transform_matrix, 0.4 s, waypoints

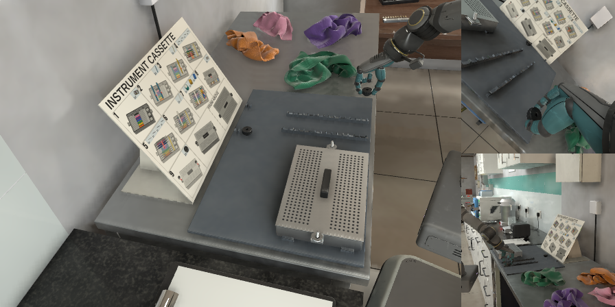R 413 -113 57, 0 0 -100, 96 29 0, 12, tips 13 21 104, 13 55 105, 5 37 54. Base. Camera 189 779 642, 48 -57 -67, -82 -56 -11
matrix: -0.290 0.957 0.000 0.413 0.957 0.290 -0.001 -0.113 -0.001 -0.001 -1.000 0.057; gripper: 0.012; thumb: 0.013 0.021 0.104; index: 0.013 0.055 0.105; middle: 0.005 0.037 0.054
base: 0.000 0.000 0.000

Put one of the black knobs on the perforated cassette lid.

matrix: -0.290 0.957 0.000 0.413 0.957 0.290 0.005 -0.073 0.005 0.002 -1.000 0.091; gripper: 0.000; thumb: 0.013 0.030 0.102; index: 0.014 0.046 0.103; middle: 0.005 0.038 0.053
